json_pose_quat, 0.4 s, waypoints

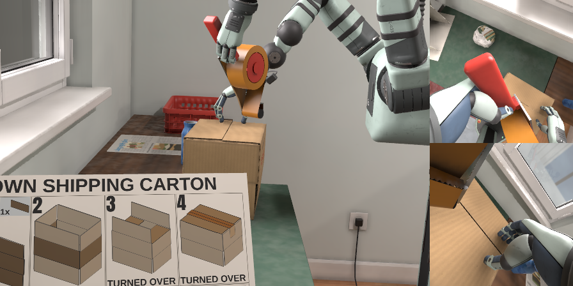R 487 -11 966, 1 1 -100, 100 8 1, 46, tips 14 10 105, 18 69 105, 4 69 105, -10 71 102. L 486 192 1163, 7 -78 -62, -30 -61 74, 16, tips 11 -24 104, 18 -52 104, 4 -53 104, -10 -54 103. Base. Camera 313 1687 1274, 13 -97 -22, -99 -14 4
{"right": {"position": [0.487, -0.011, 0.966], "rotation": [0.000, -0.677, -0.736, -0.006], "gripper": 0.046, "thumb": [0.014, 0.010, 0.105], "index": [0.018, 0.069, 0.105], "middle": [0.004, 0.069, 0.105], "ring": [-0.010, 0.071, 0.102]}, "left": {"position": [0.486, 0.192, 1.163], "rotation": [0.426, 0.891, -0.121, 0.097], "gripper": 0.016, "thumb": [0.011, -0.024, 0.104], "index": [0.018, -0.052, 0.104], "middle": [0.004, -0.053, 0.104], "ring": [-0.010, -0.054, 0.103]}, "base": [0.000, 0.000, 0.000]}

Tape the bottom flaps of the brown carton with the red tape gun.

{"right": {"position": [0.486, -0.013, 0.962], "rotation": [0.000, -0.677, -0.736, -0.004], "gripper": 0.048, "thumb": [0.013, 0.009, 0.105], "index": [0.018, 0.070, 0.105], "middle": [0.003, 0.070, 0.105]}, "left": {"position": [0.484, 0.184, 1.146], "rotation": [0.473, 0.857, 0.088, 0.182], "gripper": 0.001, "thumb": [0.020, -0.064, 0.081], "index": [0.017, -0.029, 0.094], "middle": [0.004, -0.040, 0.098], "ring": [-0.009, -0.046, 0.100]}}
